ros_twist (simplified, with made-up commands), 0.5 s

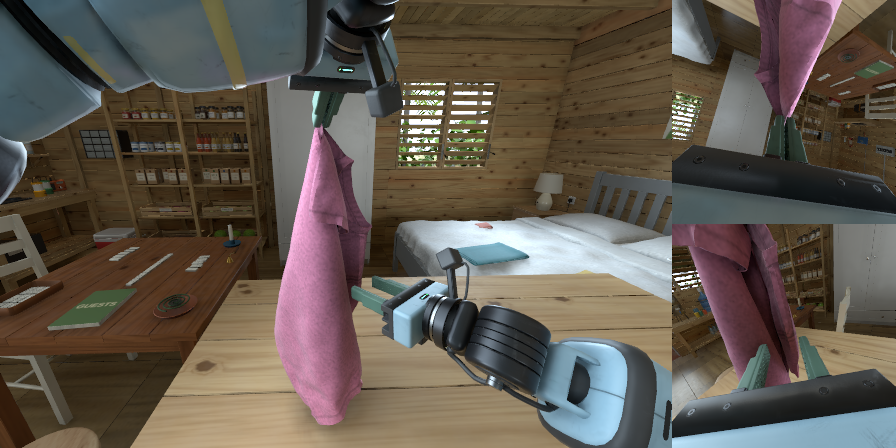R 604 -57 1082, 75 65 -11, 66 -75 0, 42. L 611 20 1359, 81 25 -53, -29 96 0, 2. Base. Head 0 18. Camera 218 0 1325, 95 0 -31, 0 -100 0

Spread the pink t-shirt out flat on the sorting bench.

right_twist: {linear: {x: 0.036, y: 0.013, z: -0.004}, angular: {x: 0.00, y: 0.00, z: 0.00}}
right_gripper: {position: 0.042}
left_twist: {linear: {x: 0.000, y: 0.000, z: 0.000}, angular: {x: 0.00, y: 0.00, z: 0.00}}
left_gripper: {position: 0.005}
cmd_vel: {linear: {x: 0.000, y: 0.000}, angular: {z: 0.000}}
head: {pan: 0.00, tilt: 0.00}
